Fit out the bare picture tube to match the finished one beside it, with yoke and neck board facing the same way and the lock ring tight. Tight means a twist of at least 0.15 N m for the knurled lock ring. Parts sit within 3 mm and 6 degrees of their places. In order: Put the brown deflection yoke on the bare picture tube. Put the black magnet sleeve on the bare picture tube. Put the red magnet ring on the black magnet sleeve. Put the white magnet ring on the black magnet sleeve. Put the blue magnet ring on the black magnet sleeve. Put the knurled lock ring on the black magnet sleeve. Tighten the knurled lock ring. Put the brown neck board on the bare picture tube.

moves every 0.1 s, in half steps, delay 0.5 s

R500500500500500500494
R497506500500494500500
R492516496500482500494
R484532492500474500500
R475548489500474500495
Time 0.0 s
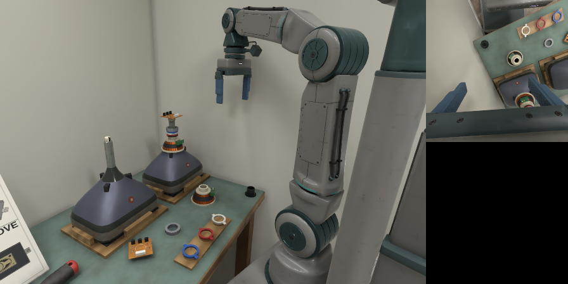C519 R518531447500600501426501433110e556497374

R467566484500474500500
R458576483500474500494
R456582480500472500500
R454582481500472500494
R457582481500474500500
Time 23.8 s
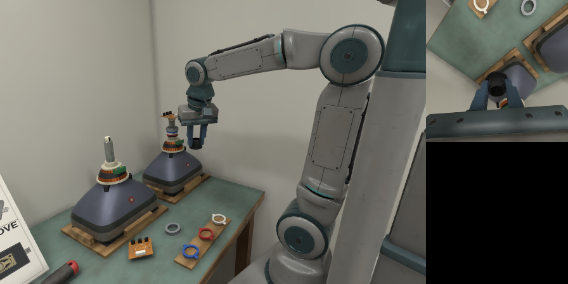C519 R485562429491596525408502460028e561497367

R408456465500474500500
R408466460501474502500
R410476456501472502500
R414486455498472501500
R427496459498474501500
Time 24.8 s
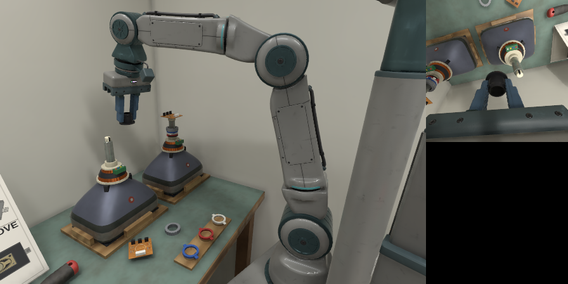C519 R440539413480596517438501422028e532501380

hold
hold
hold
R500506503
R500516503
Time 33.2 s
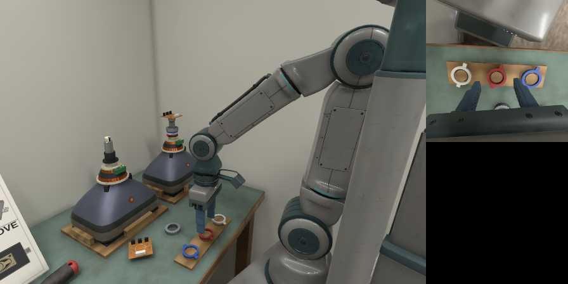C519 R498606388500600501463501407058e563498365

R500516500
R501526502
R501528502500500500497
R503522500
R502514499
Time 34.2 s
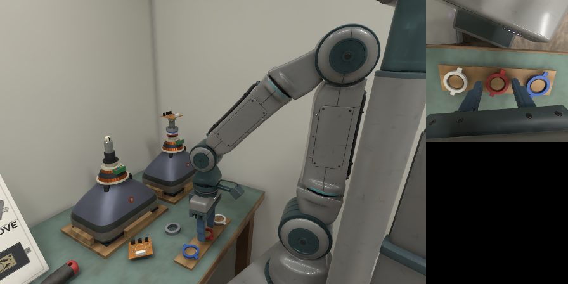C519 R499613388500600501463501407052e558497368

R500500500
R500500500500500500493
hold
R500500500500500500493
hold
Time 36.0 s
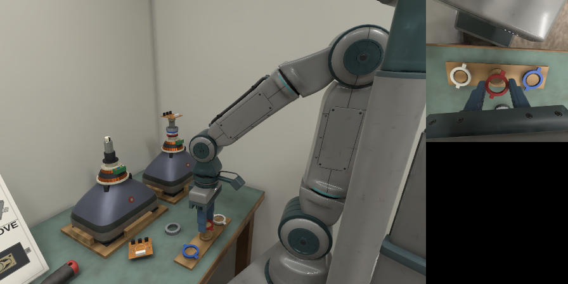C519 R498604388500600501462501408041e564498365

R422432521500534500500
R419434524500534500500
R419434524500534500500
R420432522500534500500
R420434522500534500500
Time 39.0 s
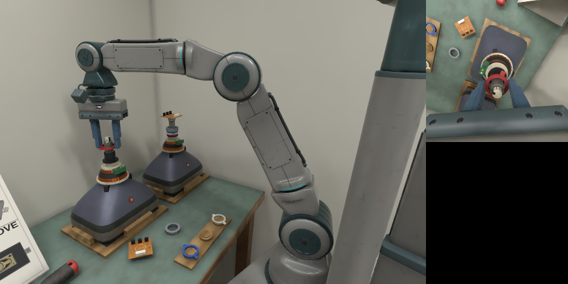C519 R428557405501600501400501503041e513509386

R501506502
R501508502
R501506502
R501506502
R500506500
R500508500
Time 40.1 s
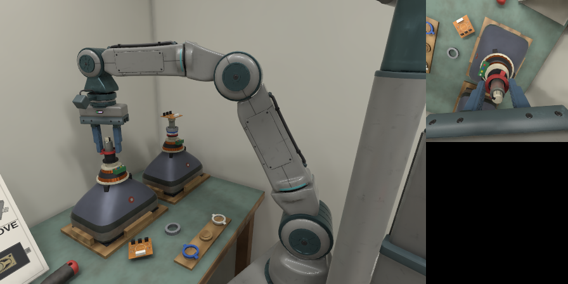C519 R428560406501600501400501503041e513509386

R500506500
R500514500
R500518500
R501516502
R501514502
R500512500
R500508500
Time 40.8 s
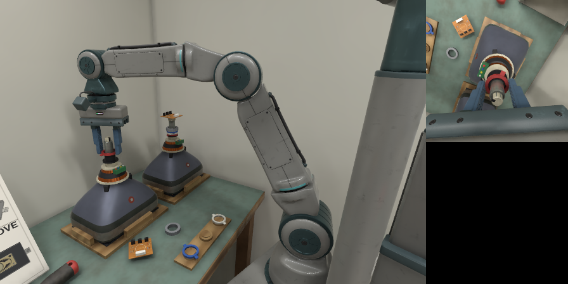C519 R428562406501600501400501502041e513509386

R500506500
hold
hold
R500504500500502500515
hold
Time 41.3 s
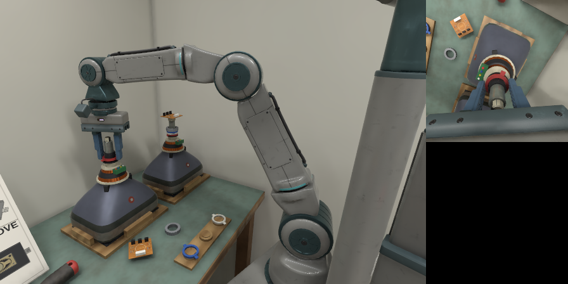C519 R428566406501600501400501503041e514509386

hold
hold
R501494502
R500486500
R500474500
R500460500
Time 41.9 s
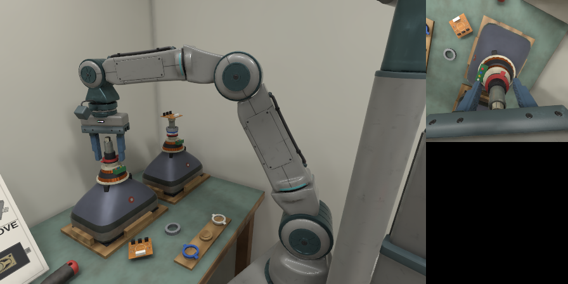C519 R428567406501600501400501503056e513509386

R500446500
R500434500
R500438500
R500454500
R500474500
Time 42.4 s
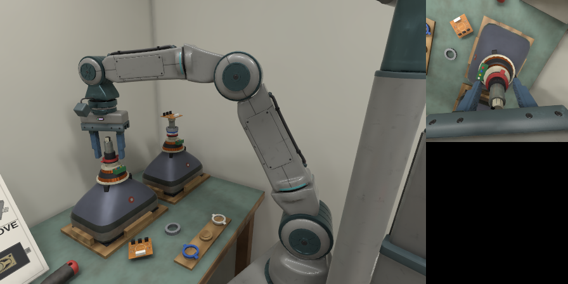C519 R428564406501600501400501503056e513509386

R500488500
hold
hold
hold
R513500501500496500500
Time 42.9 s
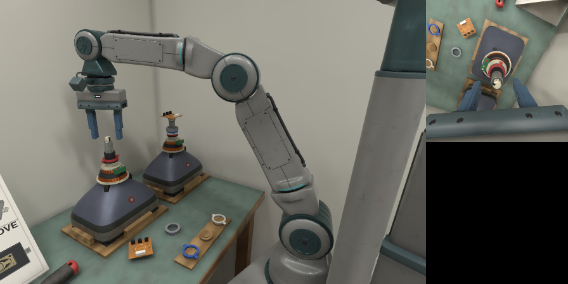C519 R428550406501600501400501503056e512510386

R530498501500490500500
R555496498500480500500
R574498497500474500500
R592508498499472498500
R602520499499470498500
R603536496500470500500
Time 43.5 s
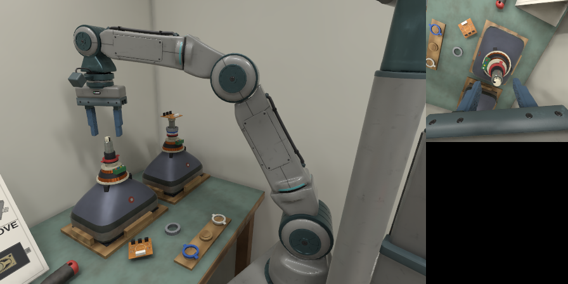C519 R429548406501600501400501502056e512509386

R599548494500470500500
R593556496500470500500
R591558497499470498500
R592558498499472498500
R592558498500472500500
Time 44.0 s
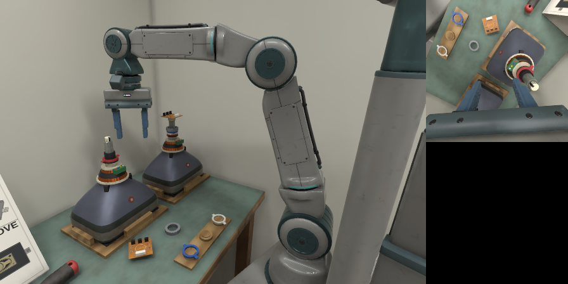C519 R449550405501600501402501480056e532501381

R592558498500470500500
R591558497500470500500
R588562496500470500500
R583566495502470499500e554506479
R574574497500470497500
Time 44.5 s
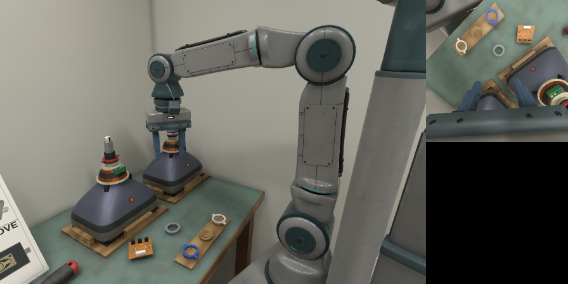C519 R474564404500600501411501455056e553497371

R562584498499472498500
R544590500500474500500
R527588500500478500500
R511580502502486499500
R503570500
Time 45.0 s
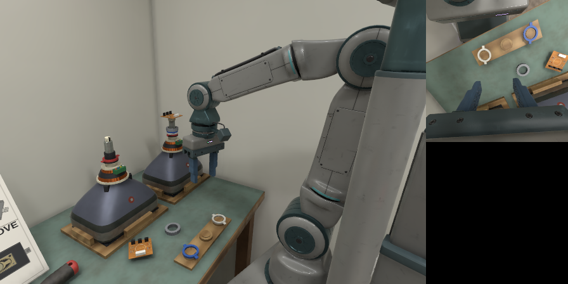C519 R497581404499600501426500433056e568498362

R500556500
R500544500
R498530501
R498520501
R498510501
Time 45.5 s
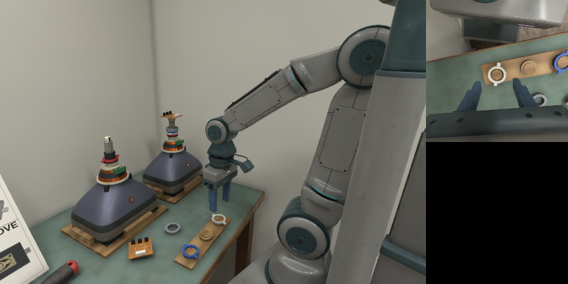C519 R508603404500600501441501419056e567498364

hold
hold
R500498500500500500493
hold
R500500500500500500493
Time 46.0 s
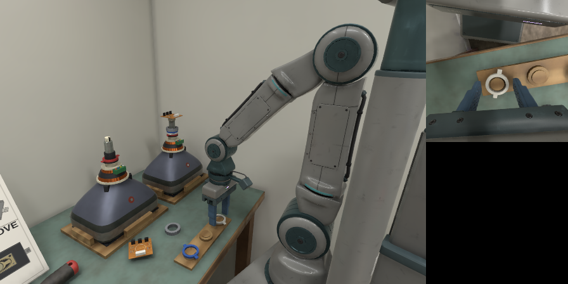C519 R508613404500600502442501419056e559497369

hold
R500500500500500500493
hold
R500500500500500500493
R500500500500500500504
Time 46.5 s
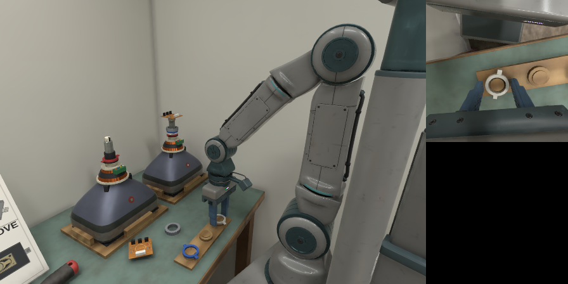C519 R508614404500600502442501419049e559497369

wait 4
R500492500
R502482499
R502466499
R499452498
R496434501500504500500
R490420500500508500500
R476410500499514498500
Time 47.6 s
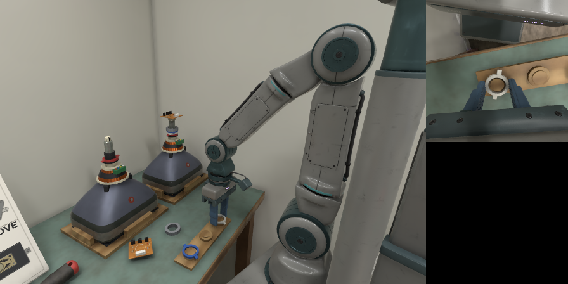C519 R508613404500600502442501419040e559497369

R460406502499518498500
R441412503498522501500
R428420502498522501500
R416428503500522500500
R409434503500522500500
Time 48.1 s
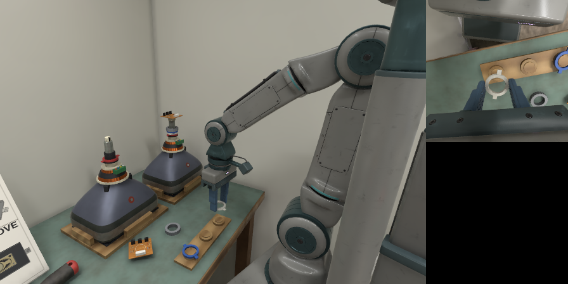C519 R507599404500600502440501420040e568498363

R408436502500522500500
R408436502500522500500
R407436504500522500500
R407436504498522501500
R410436505498522501500
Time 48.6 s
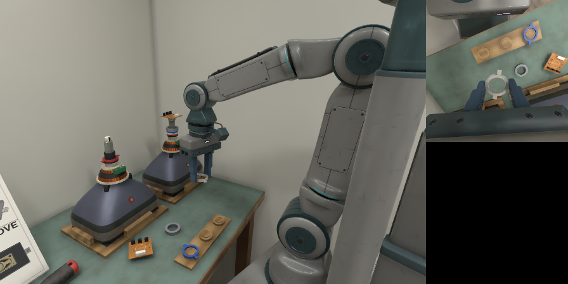C519 R491577404500600501426501433040e564498365

R409438503500522500500
R406444503501522502500
R402452504501520502500
R405466504500520500500
R410480505500522500500
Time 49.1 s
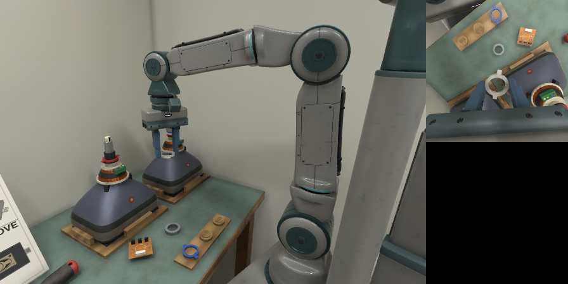C519 R467560405501600501414501449040e547498374

R425494505500522500500
R441502503500522503500
R460506502500518503500
R474506501500514500500
R488510501500508500500
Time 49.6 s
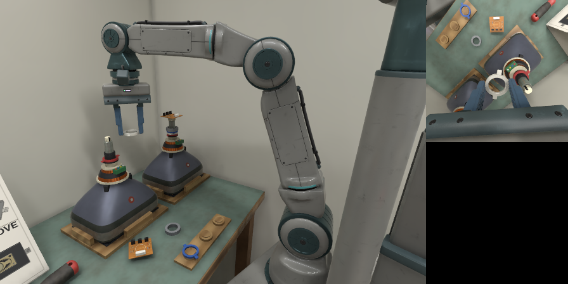C519 R443546405501600501406501466040e525503383

R496518501
R501524502
R501528502
R501532502
R502530499
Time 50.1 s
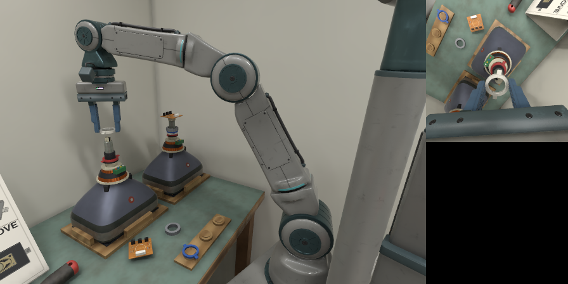C519 R429546406501600501402501482040e511510386

R502528499
R500524500
R500520500
R500516500
R500508500
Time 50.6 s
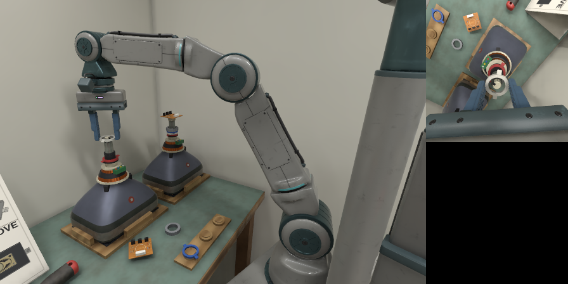C519 R429552406501600501401501484040e512509386

hold
hold
R502502499
R502506499
R500508500
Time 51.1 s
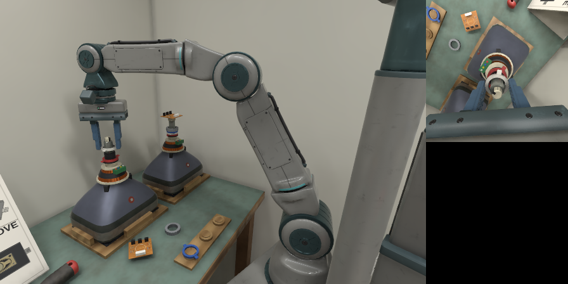C519 R429558406501600501401501484040e513509386

R500506500
R500506500
R500506500
R500508500
R500508500
hold
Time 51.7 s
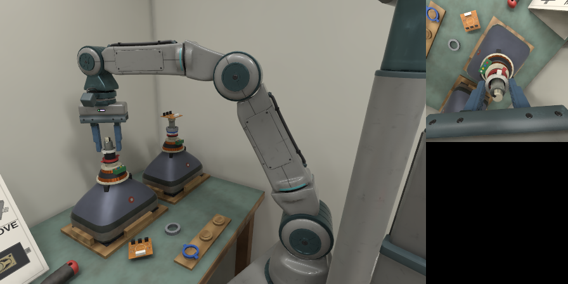C519 R429560406501600501401501484040e513509386

hold
hold
R501506502
R501512502
R500514500
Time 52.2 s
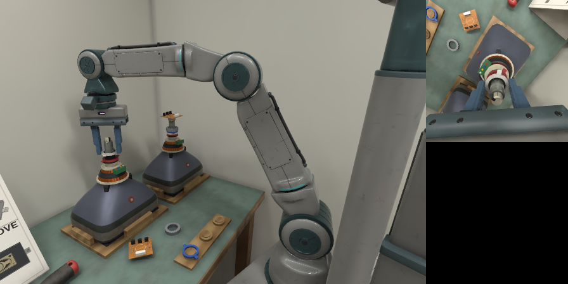C519 R429561406501600501401501484040e513509386

R500512500
R500508500
R500506500
hold
R500502500
hold
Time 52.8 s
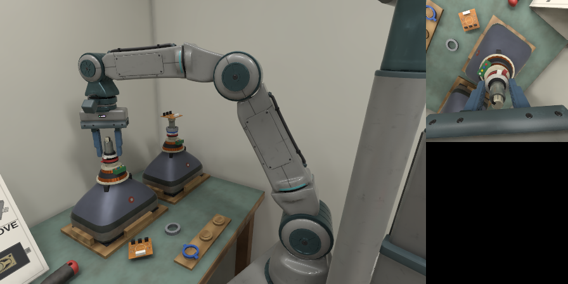C519 R429563406501600501401501484040e513509386

hold
R500502500500500500515
hold
hold
hold
R500494500
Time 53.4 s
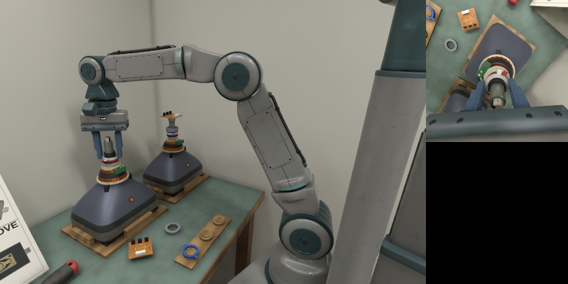C519 R429565406501600501401501484040e513509386

R500488500
R500476500
R500464500
R500450500
R503440500
R503444500
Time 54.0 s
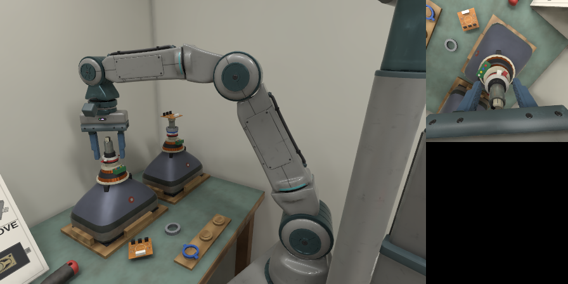C519 R429565406501600501401501484055e513509386

R500458500
R498476501
hold
hold
hold
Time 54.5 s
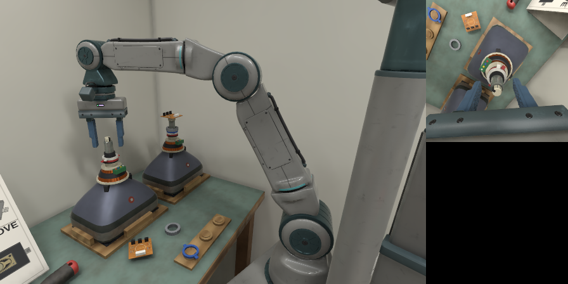C519 R429554406501600501401501484055e513509386

R510498493500496500500
R524498485500492500500
R543496474500486500500
R559498465500480500500
R573506458500478500500
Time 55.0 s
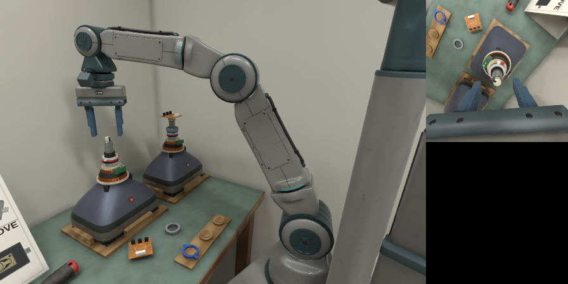C519 R429548406501600501401501484055e512510386

R581516452500476500500
R581534452500476500500
R577548453500476500500
R572558456500476500500
R571562459499476498500
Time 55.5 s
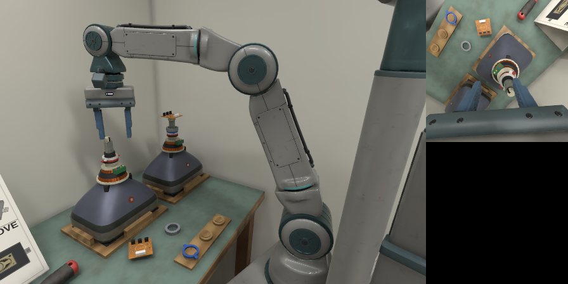C519 R439548400501600501404501472055e521505383

R570562460499476498500
R569562459500476500500
R570560457500476500500
R570560460500476500500
R567564462499476498500
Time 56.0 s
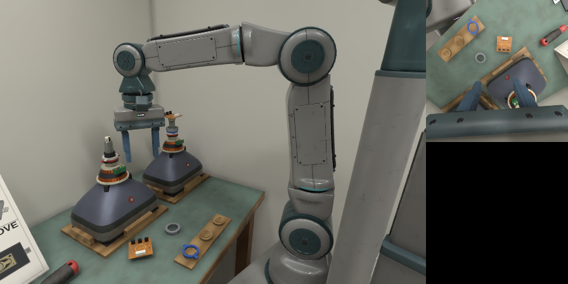C519 R459560388500600501412501452055e542498374

R559572463499476498500
R551580468500476500500
R543586474500478500500
R530588481500480500500
R516586488500482500500
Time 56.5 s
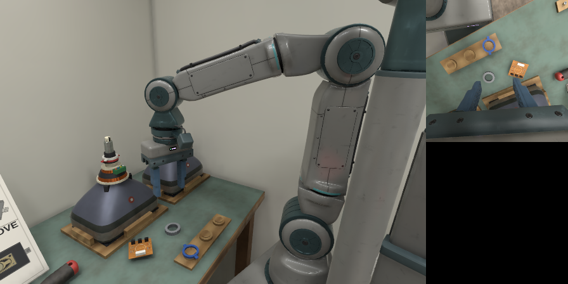C519 R477576378500600501424501434055e559497367

R507576495
R502566499500496500500
R500552500
R500542500
R501528502
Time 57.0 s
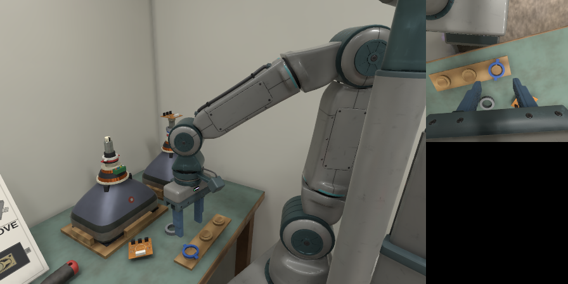C519 R489598371500600501439501421055e564498365

R501518502
R498508501
hold
R500500500
hold
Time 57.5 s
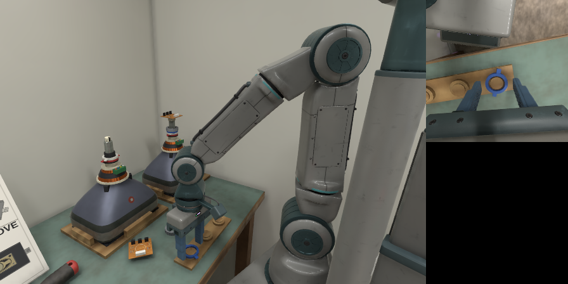C519 R489612371500600501442501419055e553497368

R500500500500500500493
hold
R500500500500500500493
hold
R501500502500500500493
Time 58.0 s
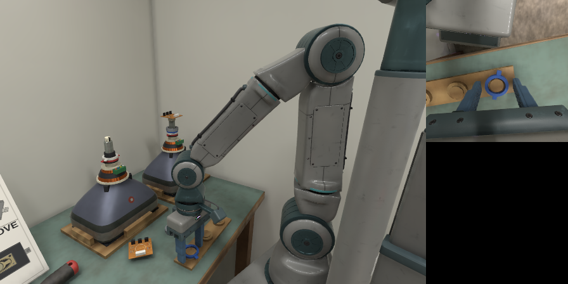C519 R489614371500600501442501419055e551497369

hold
hold
hold
R500492500500500500493
R500482500500500500504
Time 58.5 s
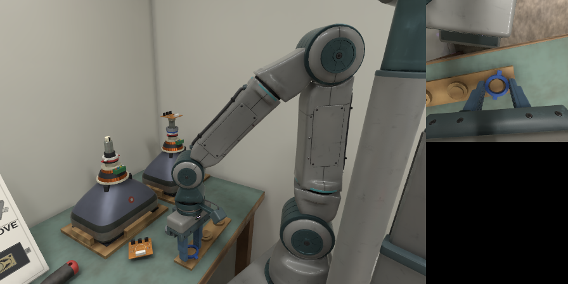C519 R489614371500600501442501419041e551497369

R500466500
R500454500
R498438501500502500500
R493424505500504500500
R484412509500506500500
R473408514499508498500
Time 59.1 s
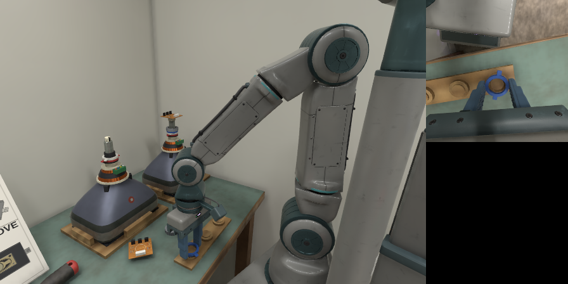C519 R489612371500600501442501419040e553497368

R459412522499510498500
R448416530500510500500
R438424537502510499500
R433430540502510499500
R430434543500510500500
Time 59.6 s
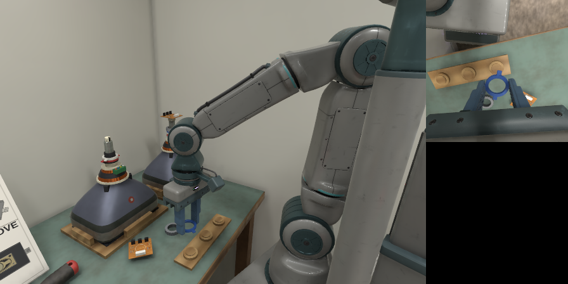C519 R487593373499600501439501421040e563498365

R431434541500510500500
R431434541500510500500
R431436541500508500500
R433436540500508500500
R431436541501510502500
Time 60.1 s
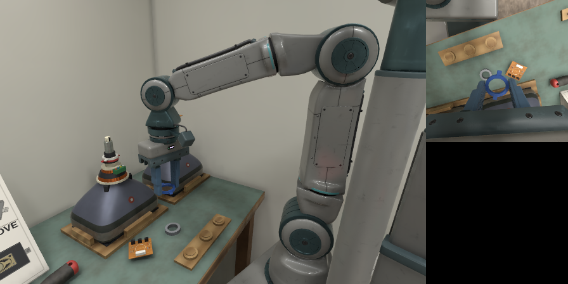C519 R472572381500600501432501426040e557497367

R428442544501510502500
R425450546500510500500
R424466545500510500500
R429482541500510500500
R440494533501510502500e430532518
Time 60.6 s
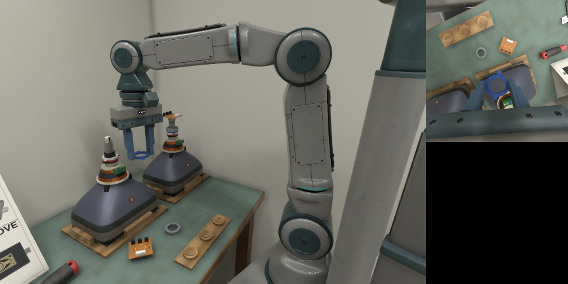C519 R455555391501600501426501432040e541498374

R451502528501510502500e443528513
R467504519500508500500e461520511
R479506515500506500500e474514509
R490510507
R496516501
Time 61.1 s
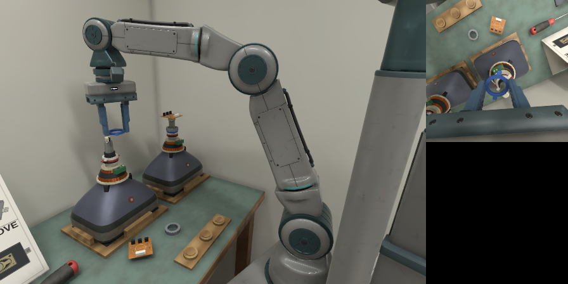C519 R436545402501600501421501439040e521505383

R500524500
R500530500
R501532502
R501532502
R501528502
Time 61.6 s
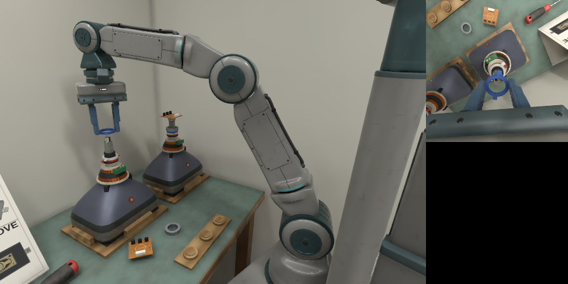C519 R430547406501600501417501444040e511510386

R500524500
R499520498
R499516498
R500508500
hold
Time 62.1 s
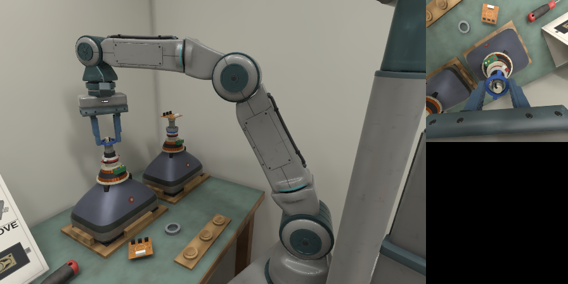C519 R430555406501600501417501444040e513509385

hold
hold
R499502498
R499506498
R499508498
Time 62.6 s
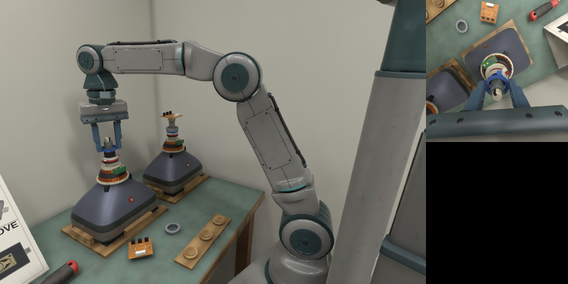C519 R430559406501600501417501444040e513509385

R500508500
R500506500
R501506502
R501506502
R500508500
hold
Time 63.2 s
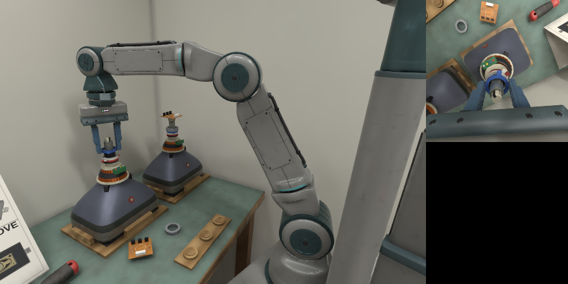C519 R430560406501600501417501444040e513509385

R500502500
hold
hold
R500504500
R500508500
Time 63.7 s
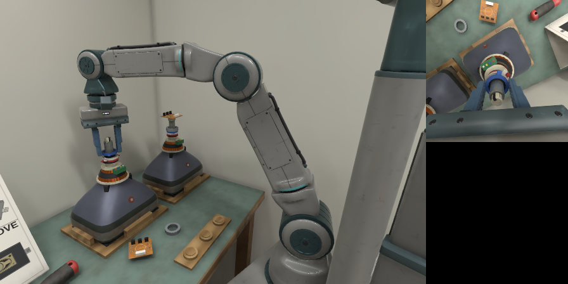C519 R430562406501600501417501444040e513509385

R500510500
R501508502
R501506502
hold
hold
R500502500500500500515
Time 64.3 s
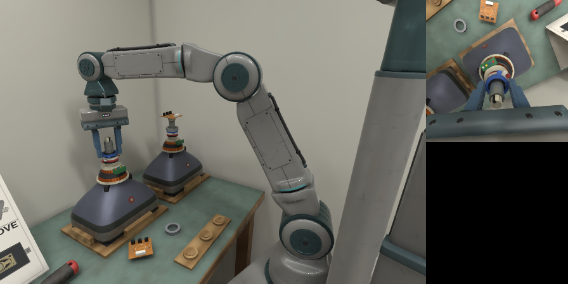C519 R429563406501600501417501444040e513509385

hold
hold
hold
R500494500
R500482500
R500462500
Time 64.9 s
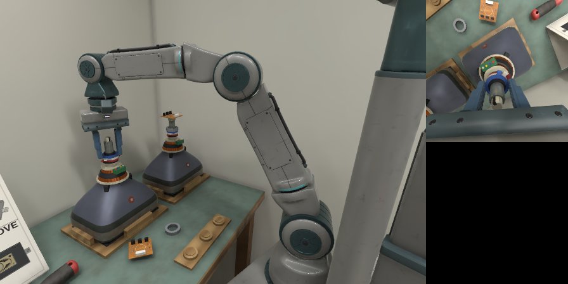C519 R430563406500600501417501444045e513509385

R500442500
R500436500
R500444500
R502462499
hold
